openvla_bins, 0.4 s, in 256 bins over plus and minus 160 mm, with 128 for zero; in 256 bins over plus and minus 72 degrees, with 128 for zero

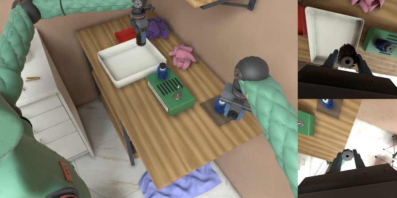R 292 55 790, 5 62 78, 86 37 -34, 34. L -43 -331 1213, 4 63 78, 45 68 -57, 57. Camera 974, -4 -62 -78

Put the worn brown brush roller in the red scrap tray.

128 128 128 128 128 128 56 98 84 171 128 128 128 120
